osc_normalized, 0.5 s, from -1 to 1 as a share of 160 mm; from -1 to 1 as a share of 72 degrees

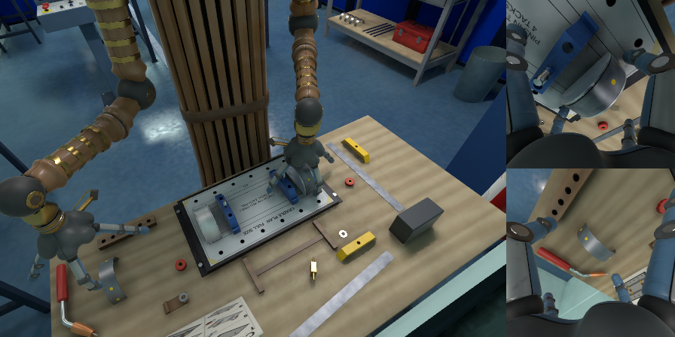R 467 -463 122, 0 2 -100, 98 20 0, 154, tips 0 -89 179, 146 0 158, 0 84 179, -146 0 158. L 300 200 45, 0 -1 -100, -97 -26 0, 151, tips 0 87 179, 132 0 168, 0 -84 179, -134 0 167. Base. Camera 885 -69 813, -65 11 -75, 23 97 -6

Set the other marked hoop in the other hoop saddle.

[0.141, 0.049, -0.022, -0.005, 0.002, 0.035, -0.53, 0.000, 0.020, -0.007, 0.007, 0.000, -0.009, 0.000, 0.043, -0.003, 0.000, 0.000, 0.000, -0.008, 0.199, 0.460, 0.002, 0.003, 0.061, -0.54, 0.000, -0.017, 0.001, 0.037, 0.000, -0.032, 0.000, 0.000, 0.000, -0.031, 0.000, -0.025, 0.000, 0.000, 0.000]
